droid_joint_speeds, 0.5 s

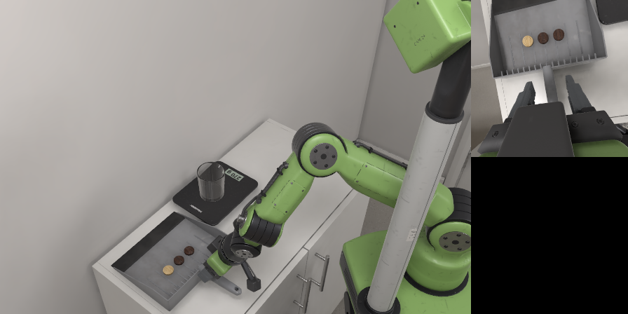R joints -70 57 30 101 42 -1 29, 139 487 81, 34 33 -88, 70 -71 0, 58. Torso joints 255. Camera -602 514 1128, 73 -8 -68, -11 -99 0

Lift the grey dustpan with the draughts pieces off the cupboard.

[0.00, 0.29, -0.10, -0.26, -0.10, -0.10, -0.13, 0.38, 0.000]
